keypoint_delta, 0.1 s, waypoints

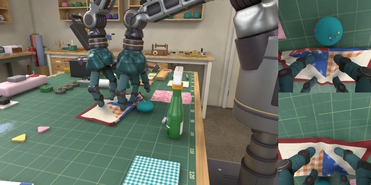R -154 306 843, 9 99 -5, 38 1 92, 61, tips 0 -45 232, 37 164 206, 0 44 234, -37 164 207. L -49 306 801, -10 99 3, -38 -1 -92, 60, tips 0 44 232, 37 -164 207, 0 -44 234, -37 -164 207. Camera 336, 0 31 95, 100 0 0

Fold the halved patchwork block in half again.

R500504500503499506496499490t500505500i500500501m500495500r500500500 L501502500502499507497500491t500495500i500499500m500504500r500500500
